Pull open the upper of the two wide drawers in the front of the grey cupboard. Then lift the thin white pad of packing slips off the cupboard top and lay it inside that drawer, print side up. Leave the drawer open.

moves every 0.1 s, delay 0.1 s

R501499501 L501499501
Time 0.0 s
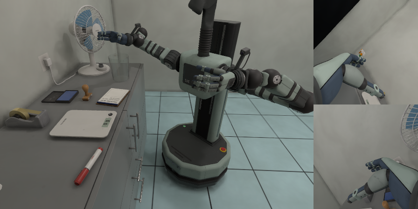C532 R446543480482491402405478520081t513490603i518589604m503589605r489590602e470571586 L532551384405484528528500596081t513510603i518411604m503411605r489410602e645591407

Rt500499500i500502500
Rt500493497i500508496m500505498r500502499
Rt499487493i500516491m500512493r500508496
Rt500483488i500517489m500514491r500512493
Rt499486489i500515489m500513490r500517488
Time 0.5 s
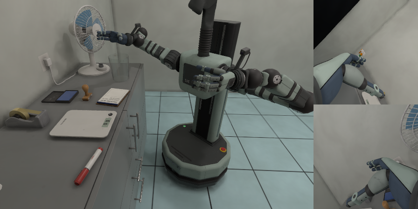C532 R446543480482491402405477520081t512478597i518600599m503600599r489597598e470571586 L532551384405484528528500596081t513510603i518411604m503411605r489410602e645591407

Rt501491492i500510491m500511492
Ri500507493r500509493
Ri500505494
Ri500501498m500501499 L500500501
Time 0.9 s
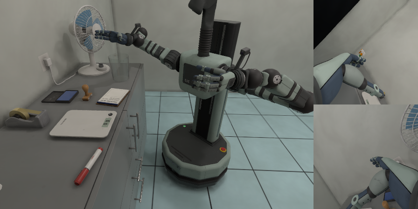C532 R446543480482491402405477520081t513469589i518611590m503610592r489611588e470571586 L532551384405484528528500596081t513510603i518411604m503411605r489410602e645591407

R501503500502501500500r500500499 L499507503497501499500t500497501i500503501m500504500r500504500
R502507498506502499500 L497518508494501498500t500493501i500507501m500507500r500507500
R504511495510504498500 L495530511490502497500t500490501i500510501m500510500r500510500
R505515494512506497500 L493539515487503496500t500489500i500510500m500511500r500510500
